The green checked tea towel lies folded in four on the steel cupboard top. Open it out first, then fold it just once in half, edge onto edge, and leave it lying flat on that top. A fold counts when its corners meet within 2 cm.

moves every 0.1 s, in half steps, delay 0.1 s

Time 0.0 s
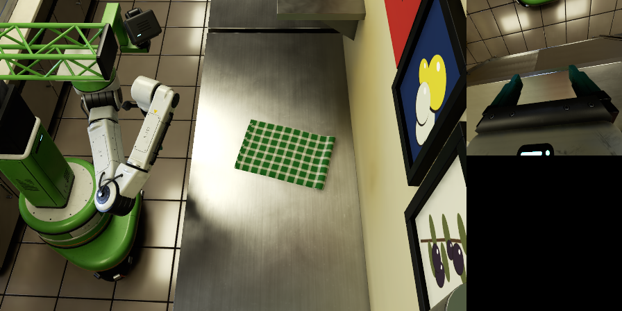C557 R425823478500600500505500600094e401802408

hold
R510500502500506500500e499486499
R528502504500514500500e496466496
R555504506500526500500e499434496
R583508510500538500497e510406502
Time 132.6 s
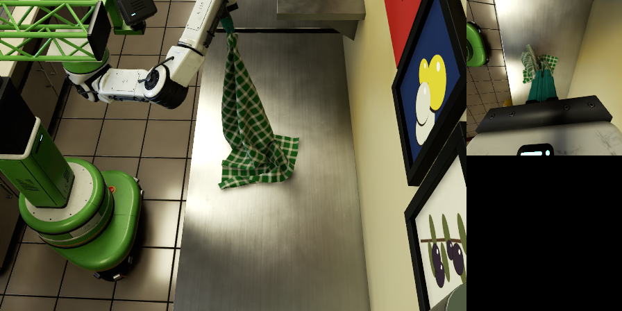C557 R488747521525597505595474520003e447730451

R485532522499488499500e517524503
R481542529497484500500e517524503
R481546529497482500500
R485548522497482500500
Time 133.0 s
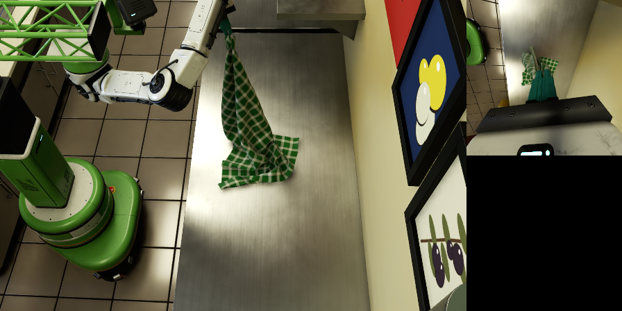C557 R485755526525597506592474529003e451735451

R497546503497488500500
R509542481497494500500
R518538464497498500500e480510467
R524538456497500500500e472502461
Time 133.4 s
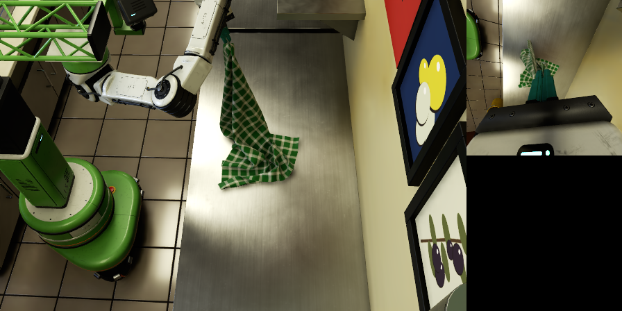C557 R485764525525597506590475536003e450740447

R527536453497502500500
R530536456499504499500
R537536460499506499500
R542534463500510500500
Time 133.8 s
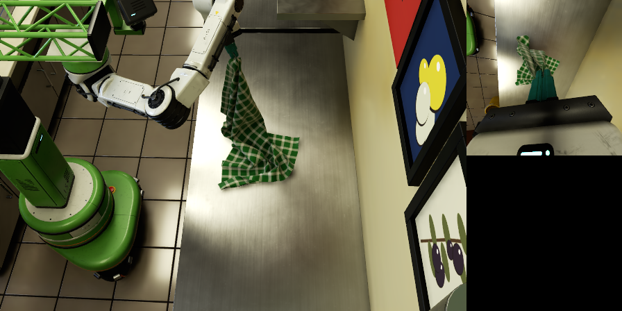C557 R491772516525597504590475535003e447743441

R546532468500512500500
R548530469500514500500
R548528469501514499500
R545528472501512499500
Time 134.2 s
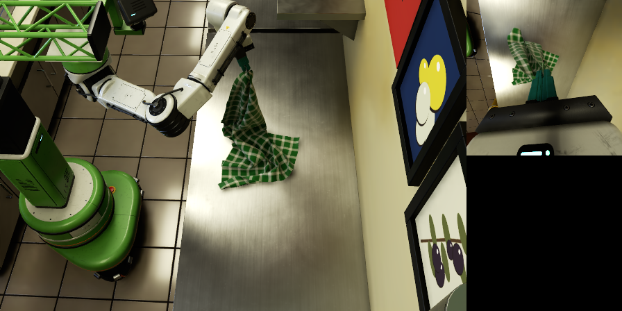C557 R502779509525597502593475527003e447747440

R535522479501510499500
R525514485500506500500
R512506492
R503502497500502500500
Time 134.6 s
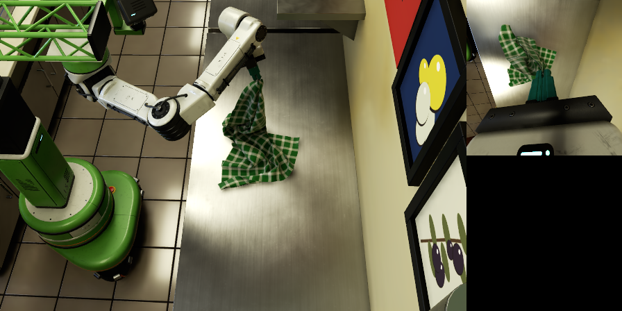C557 R508784505525597501595475521003e448750439

hold
hold
hold
hold
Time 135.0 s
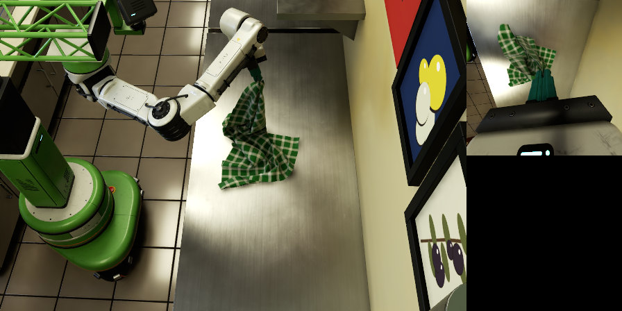C557 R508784505525597501595475520003e448750439

hold
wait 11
R508502506503506500500
R519506515506514500500
R533510527508526500500
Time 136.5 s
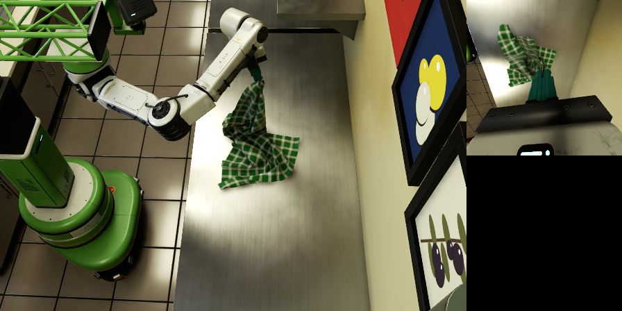C557 R510784505525597502595475517003e449750441

R544512535511536500500
R552514541511542500500
R554516540511544500500
R554516540514542500500
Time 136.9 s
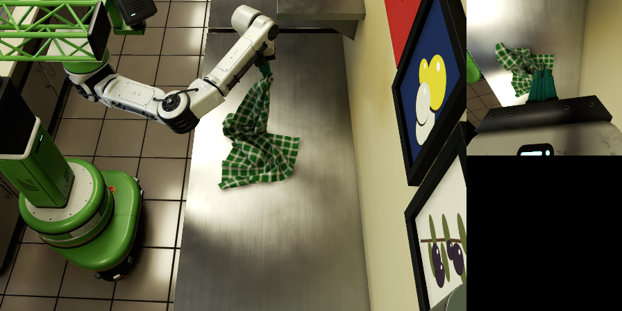C557 R519787513525597502596475489003e456751450

R550516539514540500500
R539510530510532499500
R525506521506520500500
R511502509503510500500
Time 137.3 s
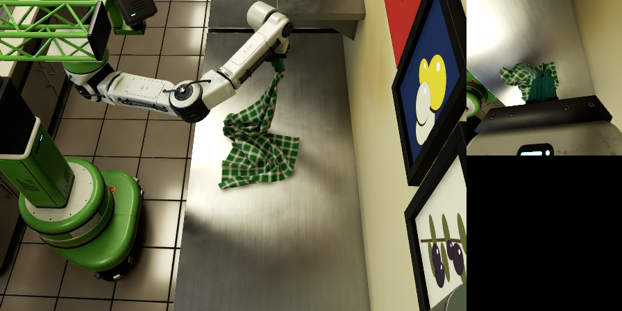C557 R528790520525597504590478463003e461753458

hold
R500498500
hold
hold
hold
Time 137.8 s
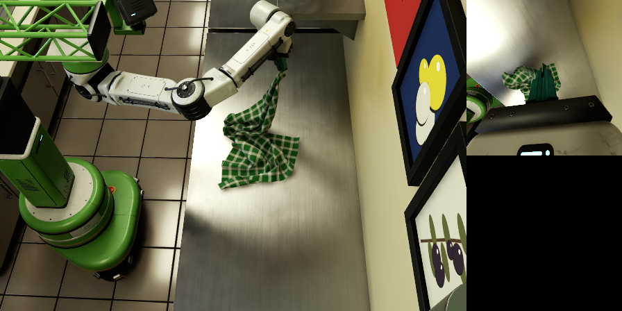C557 R529790521525597504589479460003e462753459

hold
R499498499
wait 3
R500504500
R500516500e501522499
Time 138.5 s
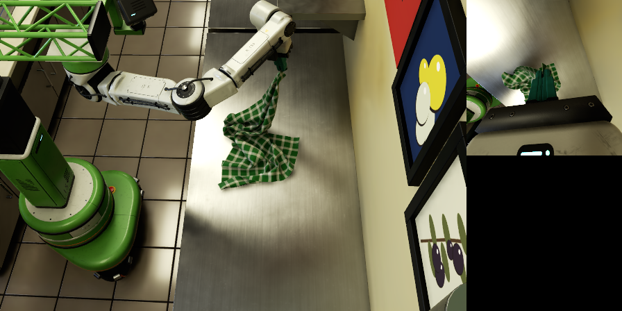C557 R529790521525597504589479460003e462753459

R500532500e501536499
R500544500e500542497
R499538499e499536499
R499538499e499538499
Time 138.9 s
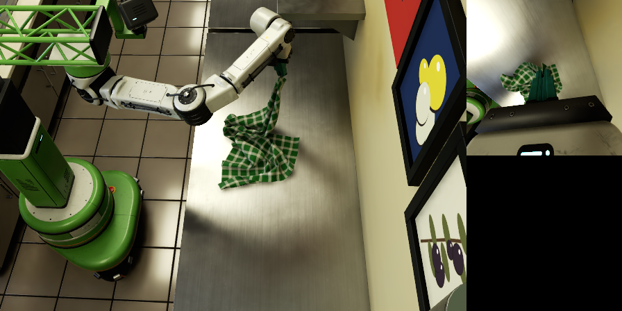C557 R529798521525597504589479460003e462761458

R500538500e500540500
R500536500e500538500
R499534501e500536500
R499534501e500534500
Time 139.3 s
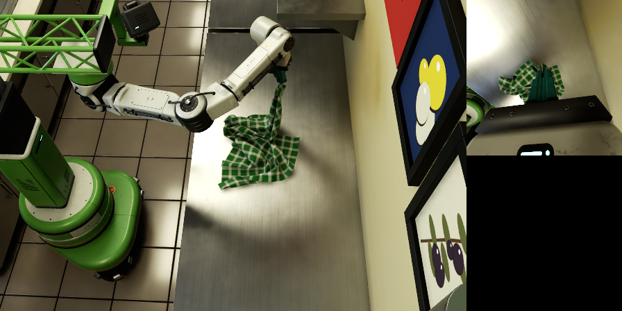C557 R529806521525597504589479460003e462769458

R500528500e499532501
R500514500e499522501
hold
hold
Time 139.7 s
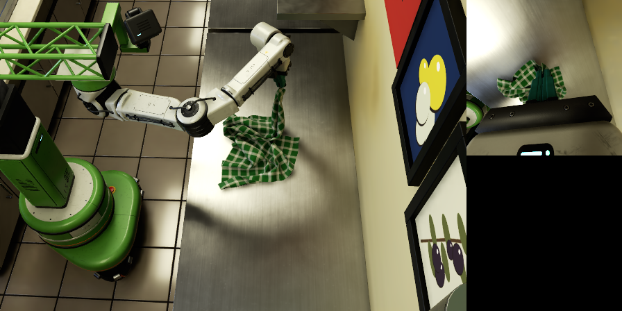C557 R529810521525597504589479460003e462773459

hold
hold
hold
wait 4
R507514510501502499500
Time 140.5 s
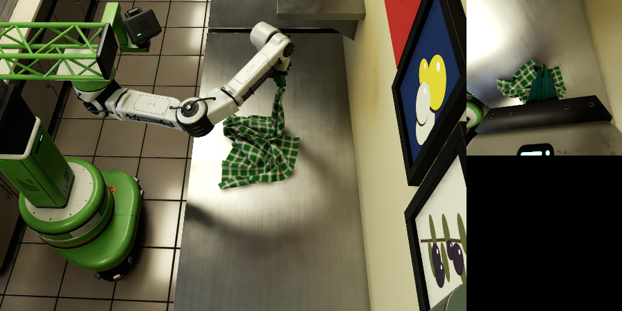C557 R529810521525597504589479460003e462773458

R516530523501504499500
R530554541503508500500
R539568551504510502500
R546580558506510500500
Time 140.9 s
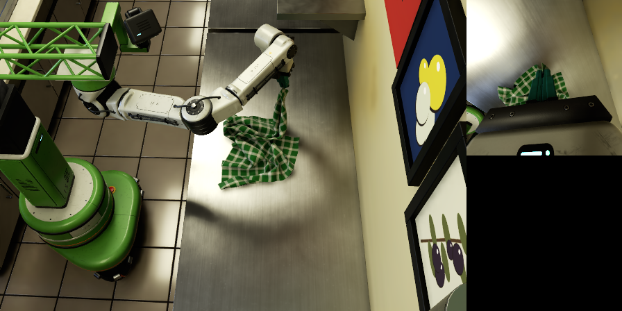C557 R535820528525597505587480455003e466779466

R546582561506510497500
R545584560507510493500
R543584561507510490500
R543582561509510489500
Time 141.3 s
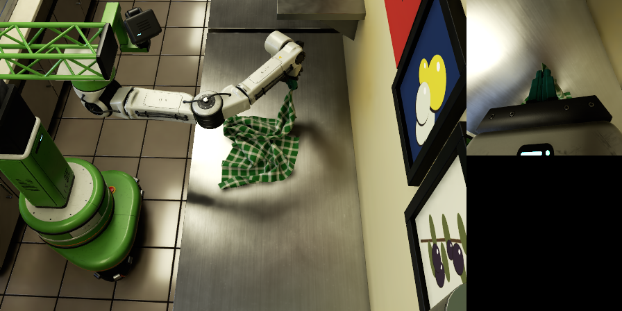C557 R545838541528596507583479448003e471788478

R543576561510510488500
R541562555510508485500
R538550552513506482500
R536538551515506481500
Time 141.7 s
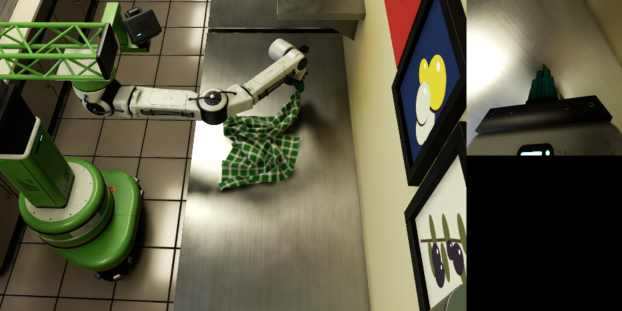C557 R553852553538592513578476442003e472797488

R537528548515506481500
R532518549512504483500
R532512546509504489500
R530508546506504492500
